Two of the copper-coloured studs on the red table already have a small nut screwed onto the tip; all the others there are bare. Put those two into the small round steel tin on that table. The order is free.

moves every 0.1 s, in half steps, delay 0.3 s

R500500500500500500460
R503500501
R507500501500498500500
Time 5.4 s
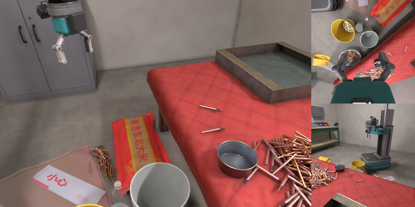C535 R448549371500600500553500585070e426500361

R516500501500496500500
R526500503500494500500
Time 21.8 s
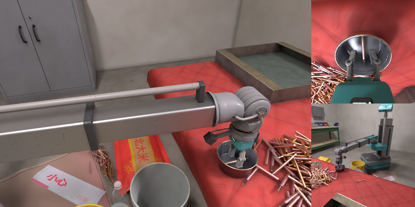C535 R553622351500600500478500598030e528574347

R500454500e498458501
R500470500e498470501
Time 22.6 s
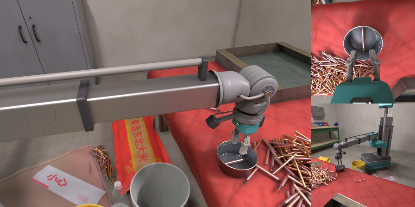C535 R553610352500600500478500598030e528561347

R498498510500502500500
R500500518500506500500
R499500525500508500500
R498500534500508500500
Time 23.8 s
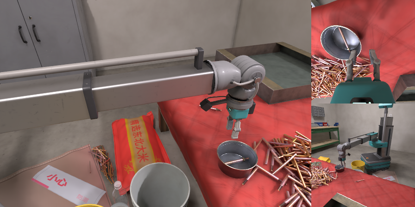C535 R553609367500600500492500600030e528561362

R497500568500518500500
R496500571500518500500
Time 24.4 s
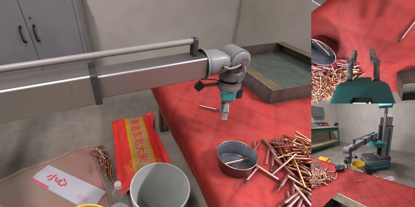C535 R552610391500600500514500599030e529561383

R498500561500518500500
R495500560500516500500
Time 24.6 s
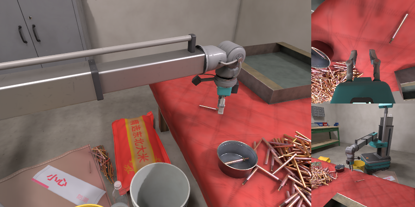C535 R552609399500600500521500598030e528561390

R494500554500514500500
R496500548500512500500
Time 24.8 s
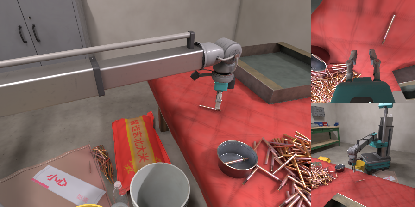C535 R551609406500600500528500596030e528561397

R498500543500510500500
R498500534502508499500
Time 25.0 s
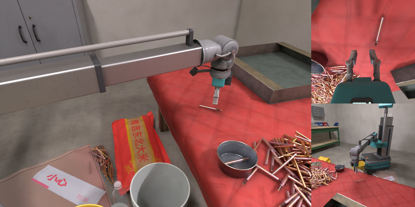C535 R551610413500600500534500594030e528561403

R499500527502508499500
R499500521500506500500
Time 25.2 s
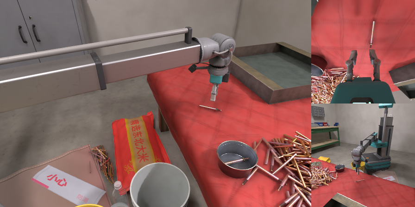C535 R551609418500600500539500592030e528561408

R499500512
hold
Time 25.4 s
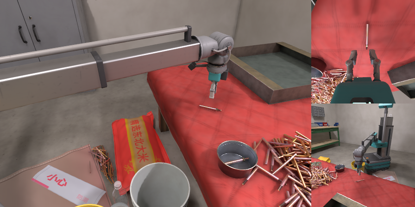C535 R551610421500600500541500591030e528561411

hold
R500500500
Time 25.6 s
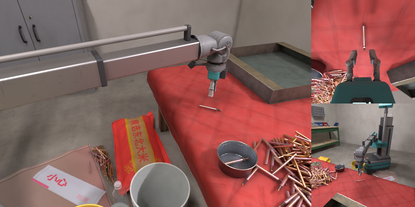C535 R551610425500600500544500590030e528561414

hold
hold
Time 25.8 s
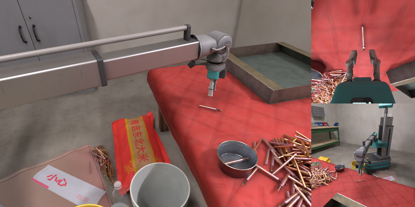C535 R550609425500600500544500590030e528561414

R500510500e500510500
R500526500e500528500
R500542500e500538500
R500550500e500544500
R500548500e500544500
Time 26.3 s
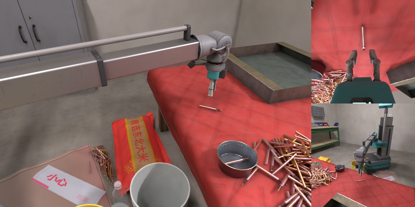C535 R550610425500600500544500590030e528561414

R500540500e500540500
R500524500e500524500
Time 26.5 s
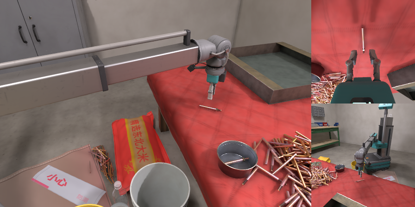C535 R550615425500600500544500590030e528566414

hold
hold
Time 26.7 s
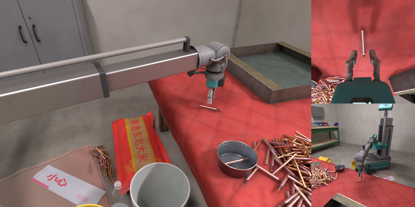C535 R550620425500600500544500590030e528571414

hold
hold
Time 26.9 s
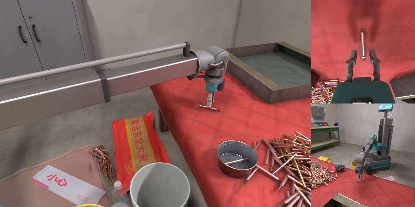C535 R550623425500600500544500590030e528574414

R500500500
R500510500e500510500
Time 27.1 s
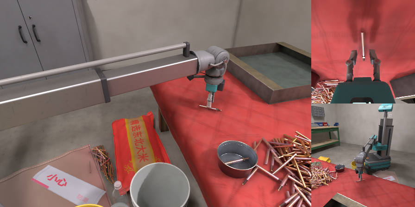C535 R550623425500600500544500590030e528574414

R500524500e500524500
R500530500e500530500
R500520500e500522500
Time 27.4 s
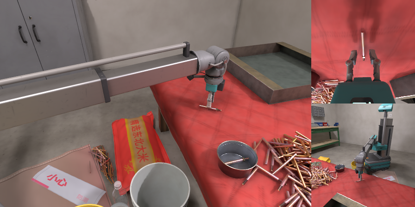C535 R550623425500600500544500590030e528574414

hold
hold
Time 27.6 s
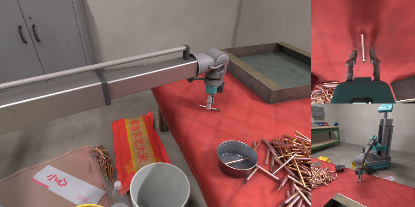C535 R550626425500600500544500590030e528576414

hold
R500500500
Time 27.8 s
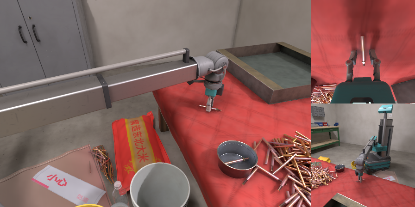C535 R551628425500600500544500590030e528579414

hold
R500500500500502500470
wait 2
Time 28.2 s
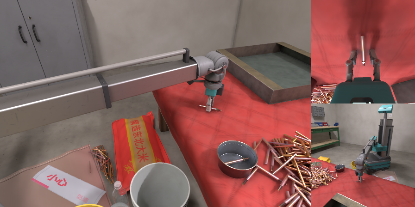C535 R551628425500600500544500590030e528579414

hold
hold
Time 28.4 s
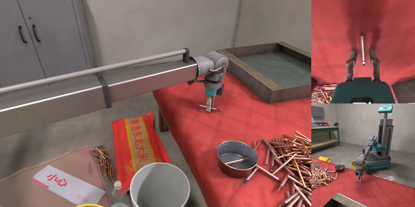C535 R551628425500600500545500589028e528579414

hold
hold
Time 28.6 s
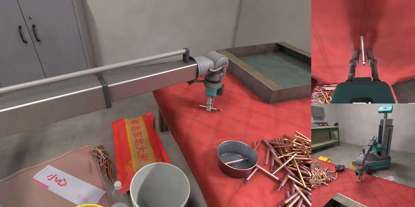C535 R551628425500600500545500589018e528579414

hold
hold
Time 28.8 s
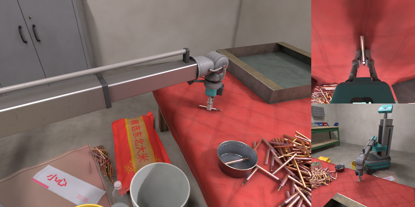C535 R551628425500600500545500589007e528579414

hold
R500496500
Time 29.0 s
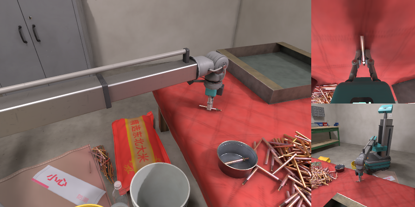C535 R551628425500600500545500589007e528579414

R500486500e500486500
R500468500e500470500
R500452500e500458500
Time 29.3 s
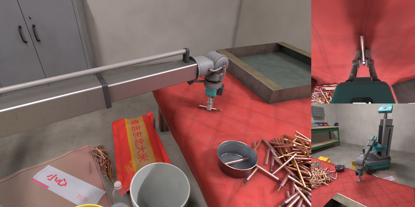C535 R551628425500600500545500589007e528579414

R500444500e500456500
R500442500e500456500
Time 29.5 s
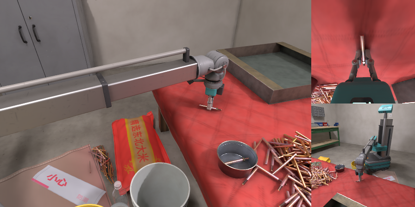C535 R551627425500600500545500589007e528578414

R500444500e500458500
R500446500e500458500
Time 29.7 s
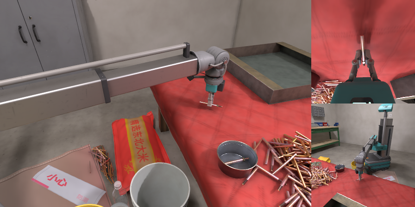C535 R551622425500600500545500589007e528573414

R500456500e500458500
R500474500e500476500
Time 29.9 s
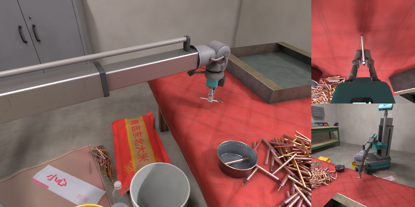C535 R551617425500600500545500589007e528568414

hold
hold
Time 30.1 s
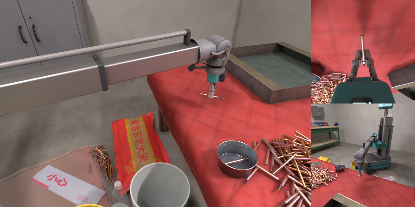C535 R551613425500600500545500589007e528563414

hold
hold
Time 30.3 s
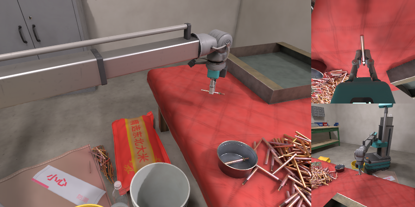C535 R551608425500600500545500589007e528560414

R498500496
R498500492
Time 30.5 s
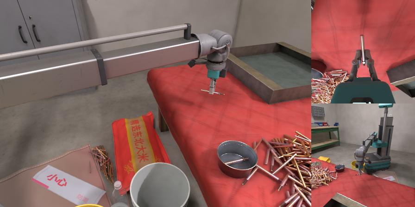C535 R551609425500600500545500589007e528560414

R499500485
R501500479
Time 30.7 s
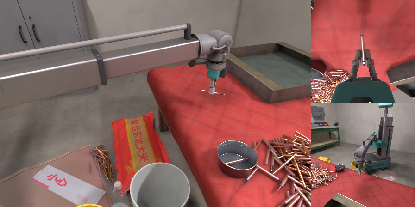C535 R551609425500600500545500589007e528560414

R502500472
R502500466
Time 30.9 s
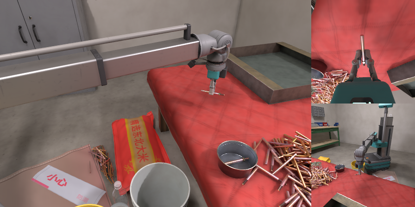C535 R550609424500600500545500589007e528560413

R503500459
R502500453
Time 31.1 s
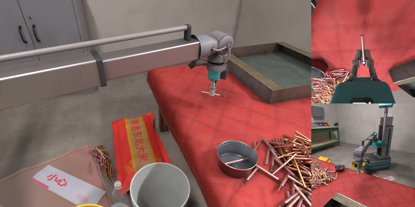C535 R551609421500600500545500589007e528560411

R502500448
R503500445
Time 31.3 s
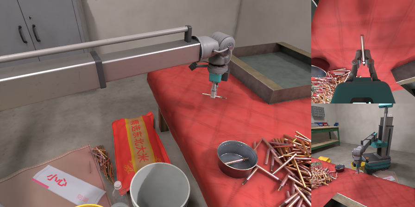C535 R551609417500600500545500589007e528560408

R505500440
R504500438
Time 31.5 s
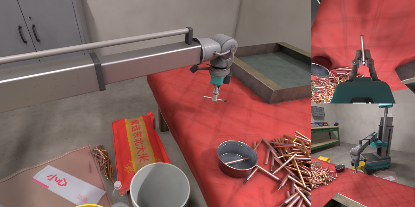C535 R551609413500600500545500589007e528560403

R504500438
R505500436
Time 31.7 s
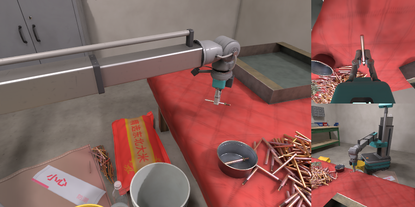C535 R551609407500600500545500589007e528560398

R503500437
R500500436
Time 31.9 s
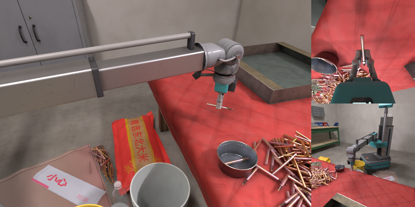C535 R552609399500600500545500589007e528560391

R500500436
R500500436
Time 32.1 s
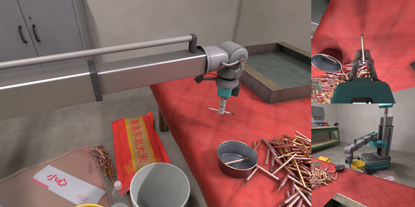C535 R552609393500600500545500589007e528560385

R502500435
R502500439
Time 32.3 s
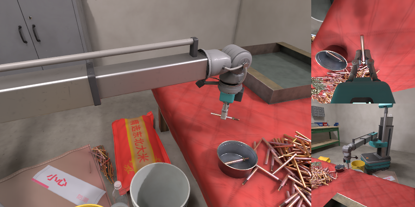C535 R552609384500600500545500589007e528560378

R501500442
R500500445
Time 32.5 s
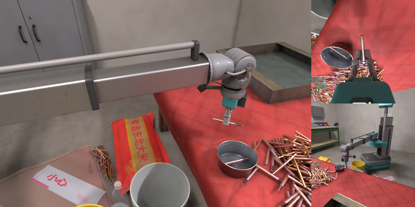C535 R552609379500600500545500589007e528560372

R502500448
R502500453
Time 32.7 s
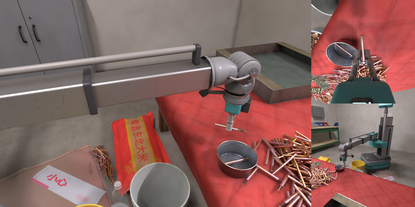C535 R552609370500600500545500589007e528560365

R501500460
R503500463
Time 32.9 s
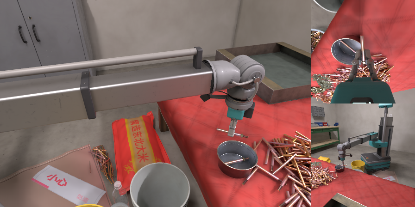C535 R552609365500600500545500589007e528560360

R503500470
R502500477
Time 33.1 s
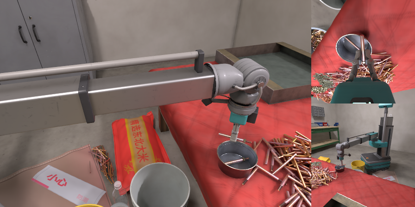C535 R552609359500600500545500589007e528560355

R501500484
R501500488
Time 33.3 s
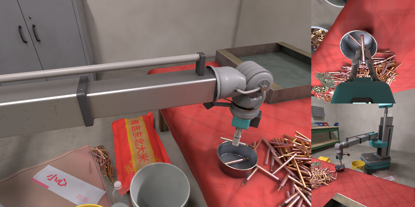C535 R553609355500600500545500589007e528560351

hold
hold
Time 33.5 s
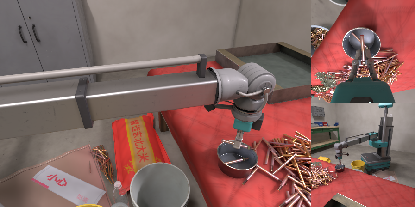C535 R553609353500600500545500589007e528560349

hold
R500504500
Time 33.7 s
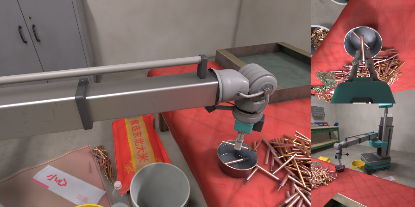C535 R553609352500600500545500589007e528560348

R500518500e500518500
R500534500e500534500
R500546500e500542500
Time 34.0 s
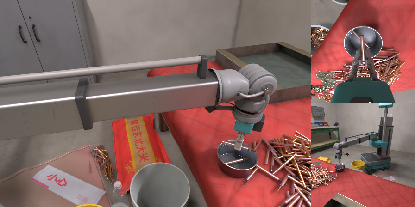C535 R553609352500600500545500589007e528560347

R500548500e500544500
R500546500e500544500
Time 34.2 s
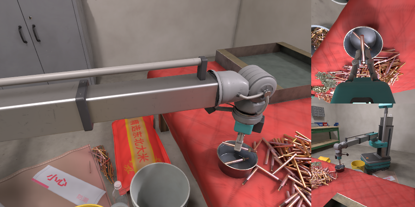C535 R553610352500600500545500589007e528562347

R500534500e500536500
R500516500e500518500
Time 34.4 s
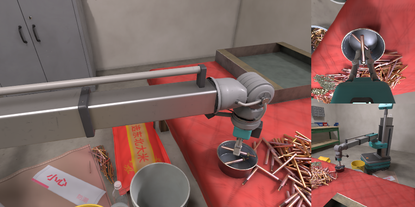C535 R553615352500600500545500589007e528566347

hold
hold
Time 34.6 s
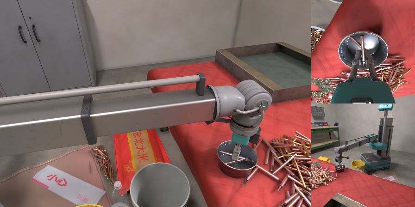C535 R553619352500600500545500589007e528571347

hold
hold
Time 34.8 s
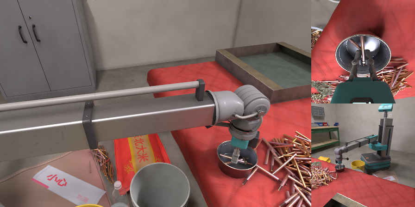C535 R553623352500600500545500589007e528574347

R500500500500500500523
hold
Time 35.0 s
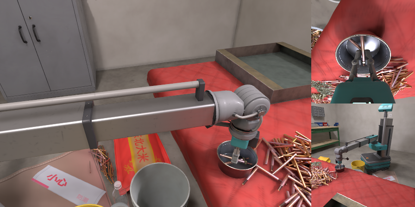C535 R553622352500600500545500589007e528574347

hold
hold
hold
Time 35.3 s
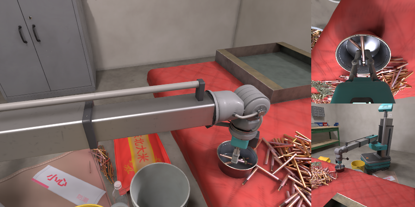C535 R553622352500600500545500589007e528574347

hold
hold
